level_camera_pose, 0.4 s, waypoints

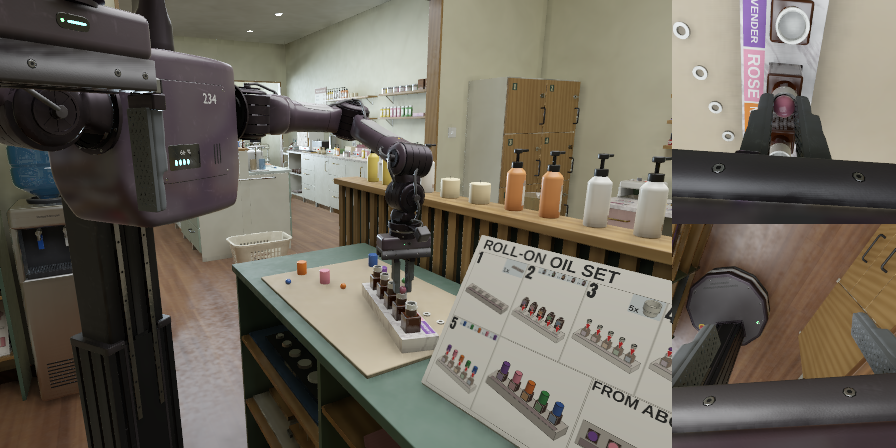R -165 51 267, 0 100 0, -43 0 -90, 110. L 146 362 918, 0 100 0, -98 0 -19, 17. Base. Camera 478, 0 23 97, 100 1 0
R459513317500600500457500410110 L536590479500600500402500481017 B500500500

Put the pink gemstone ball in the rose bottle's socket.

L536591480500600500402500481034
